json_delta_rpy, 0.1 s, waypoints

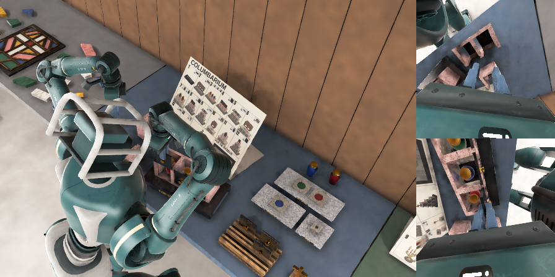R 271 56 176, 0 0 -100, -90 -43 0, 5. L 216 304 221, 0 0 -100, 49 87 0, 31. Base. Camera -144 -752 1308, 39 53 -75, 83 -56 4

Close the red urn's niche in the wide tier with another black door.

{"right": {"position": {"x": 0.3, "y": 0.2, "z": -10.4}, "rotation": {"roll": -0.4, "pitch": 0.0, "yaw": -0.3}, "grip": 0.00}, "left": {"position": {"x": -0.1, "y": 0.4, "z": 0.1}}, "base": {"forward": 0.4, "left": 0.2, "turn_left": 0.0}}
